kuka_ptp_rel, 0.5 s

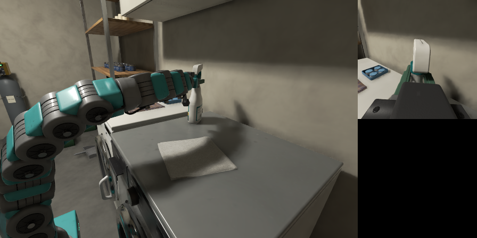R joints -9 4 13 17 44 10 -70, 750 57 1045, 87 49 -7, 49 -87 0, 29. Torso joints 212. Camera 233 -537 1155, 53 77 -37, 83 -56 2

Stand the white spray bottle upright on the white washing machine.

PTP_REL {A1 1.67, A2 0.40, A3 -1.74, A4 -1.10, A5 0.09, A6 1.09, A7 4.25}
GRIP(0.0)
